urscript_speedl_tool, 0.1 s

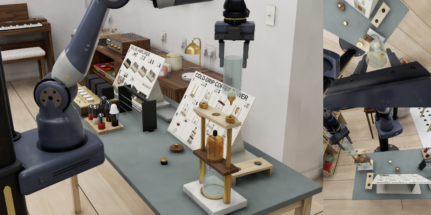R 204 308 1157, 0 100 0, 98 0 -20, 55. Base. Camera 762, -1 36 93, 100 2 0

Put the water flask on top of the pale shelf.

speedl(in_tool([-0.066, -0.073, -0.012, 0.00, 0.00, 0.00]), a=5)
rq_move(139)
set_base([0.000, 0.000, 0.00])
